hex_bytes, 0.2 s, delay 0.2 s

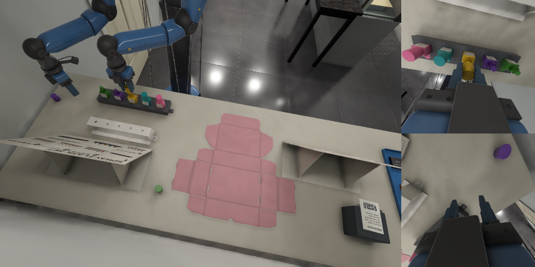R -568 725 571, 1 100 0, -71 1 70, 50. L -298 693 565, 0 100 0, -98 0 18, 28. Base. Camera 827, 5 90 44, 100 -6 0

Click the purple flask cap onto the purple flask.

94B9318678038068C378A801804804800800800CBC800800800
